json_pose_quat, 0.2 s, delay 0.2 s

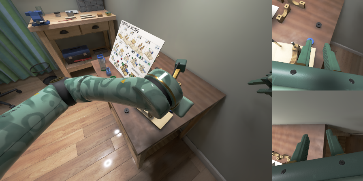R 542 -488 911, 67 -12 -73, -58 -70 -42, 38. L 447 -130 925, 50 -50 -71, -71 -70 -2, 26. Base. Head 3 48. Camera 215 4 1220, 67 3 -74, 5 -100 0
{"right": {"position": [0.542, -0.488, 0.911], "rotation": [0.087, -0.851, 0.376, -0.357], "gripper": 0.038}, "left": {"position": [0.447, -0.130, 0.925], "rotation": [0.141, 0.851, -0.361, 0.355], "gripper": 0.026}, "base": [0.000, 0.000, 0.000], "head": [0.052, 0.833]}

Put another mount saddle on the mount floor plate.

{"right": {"position": [0.616, -0.430, 0.888], "rotation": [0.062, -0.916, 0.232, -0.320], "gripper": 0.036}, "left": {"position": [0.446, -0.130, 0.925], "rotation": [0.142, 0.851, -0.361, 0.354]}}
